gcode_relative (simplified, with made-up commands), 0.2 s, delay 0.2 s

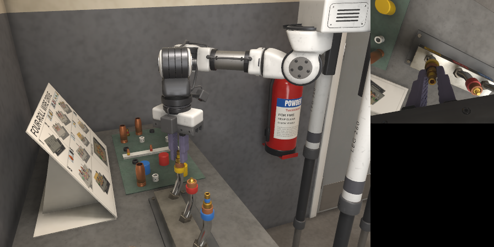R 589 238 150, 0 0 -100, -87 49 0, 16. Base. Camera 534 868 494, 5 -92 -38, -100 -5 -3

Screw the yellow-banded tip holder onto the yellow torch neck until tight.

G91 G1 X0.0 Y0.0 Z0.0 A0.0 B-0.1 C-23.7 S9.6
